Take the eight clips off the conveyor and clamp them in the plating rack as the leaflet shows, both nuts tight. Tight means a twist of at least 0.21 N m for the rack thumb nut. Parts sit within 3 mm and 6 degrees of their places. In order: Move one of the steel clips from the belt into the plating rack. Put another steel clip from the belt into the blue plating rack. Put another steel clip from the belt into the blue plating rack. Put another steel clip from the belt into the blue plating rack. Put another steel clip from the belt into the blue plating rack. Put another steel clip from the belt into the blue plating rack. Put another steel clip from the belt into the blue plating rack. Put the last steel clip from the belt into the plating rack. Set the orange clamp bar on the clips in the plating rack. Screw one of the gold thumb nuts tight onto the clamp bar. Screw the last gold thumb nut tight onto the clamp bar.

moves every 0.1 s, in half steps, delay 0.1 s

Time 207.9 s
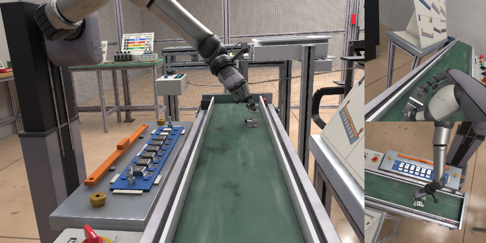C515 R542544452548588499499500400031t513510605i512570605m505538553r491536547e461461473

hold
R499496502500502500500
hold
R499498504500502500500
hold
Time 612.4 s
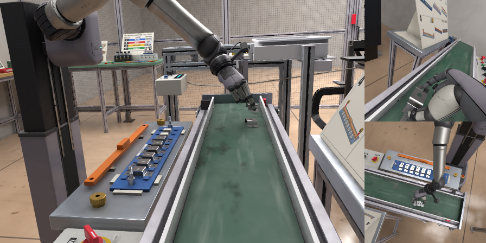C515 R542544452548588500501500400031t513510605i512570605m505538553r491536547e461461473

R499498502500502500500
hold
R499498504
hold
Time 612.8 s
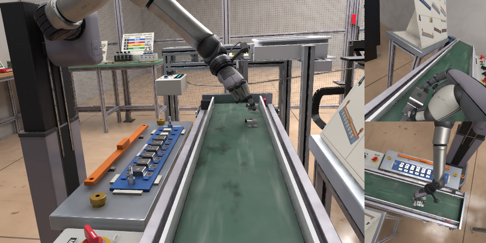C515 R542544452548588500499500400031t513510605i512570605m505538553r491536547e461461473

hold
hold
R498498501
hold
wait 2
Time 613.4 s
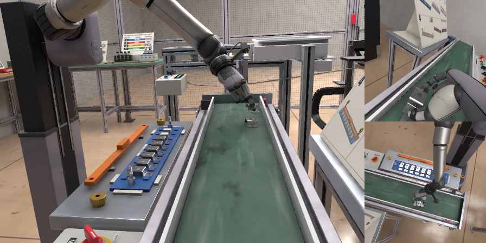C515 R542544453548588500499500400031t513510605i512570605m505538553r491536547e461461473

R499496502498502501500
R499496502498504501500
hold
R499498502
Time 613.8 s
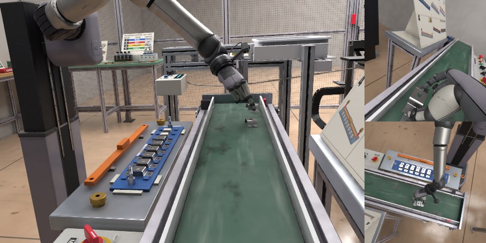C515 R542544452548588499498500400031t513510605i512570605m505538553r491536547e461461473

hold
hold
R499498502499498498500
R499498502499496498500
hold
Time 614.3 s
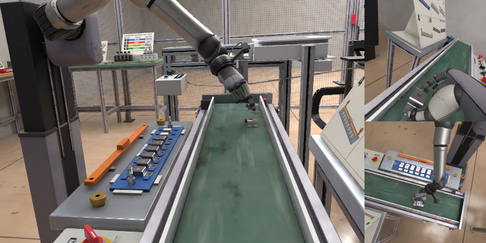C515 R542544452548588499498499400031t513510605i512570605m505538553r491536547e461462473

hold
hold
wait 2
R497496503501500502500
hold
